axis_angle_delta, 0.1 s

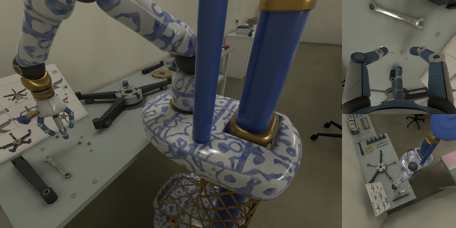R 426 328 895, 1 0 -100, 97 -23 1, 56, tips 0 -36 146, 31 18 146, -31 18 147. Base. Camera -207 488 1296, 49 -66 -56, -82 -58 -3

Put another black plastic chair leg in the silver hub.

position: -0.4 5.7 -0.1; rotation: 0.10 0.02 -0.99 5.0; index: 0.0 0.0 0.0; middle: 0.0 0.0 0.0
base: 0.0 0.0 0.0
